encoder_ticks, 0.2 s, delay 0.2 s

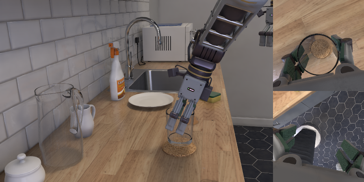R joints 97 42 -79 113 -79 102 -107, 469 -105 240, 0 0 -100, 0 -100 0, 112. L joints 28 121 -45 141 75 -55 80, 370 472 87, 27 21 -94, 61 -79 0, 76. Torso joints 380. Camera -194 934 399, 83 -48 -29, -51 -86 -4
3148,2526,1149,3335,1146,3210,827,112,2361,3426,1532,3652,2901,1423,2961,76,380

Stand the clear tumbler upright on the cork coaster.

3148,2528,1149,3337,1146,3210,828,112,2340,3405,1515,3650,2851,1433,2990,62,380
